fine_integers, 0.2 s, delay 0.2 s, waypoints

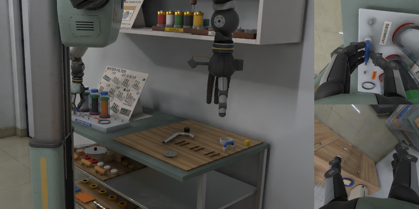R 467 -300 363, 0 0 -100, 0 100 0, 126, tips 0 -75 145, 23 74 147, 0 74 147, -23 74 147. L -213 723 75, -5 -3 -100, 65 76 -6, 6, tips 0 13 145, 23 -11 146, 0 -10 147, -23 -10 146. Base. Camera 333 -1366 614, -4 97 -23, 100 5 2
46735,-30010,36282,-8,-31391,41,12610,0,-7532,14508,2303,7367,14673,0,7367,14673,-2303,7367,14672,-21261,72281,7512,-10727,-29115,752,624,0,1344,14455,2303,-1071,14621,0,-1050,14680,-2303,-1038,14649,0,0,0

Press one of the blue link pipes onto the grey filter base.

46738,-30007,36285,-9,-31402,27,12610,0,-7528,14510,2303,7360,14675,0,7360,14675,-2303,7360,14675,-21269,72268,6611,-10738,-29166,606,0,0,-662,13530,2303,12,14136,0,110,14227,-2303,27,14212,10,19,2
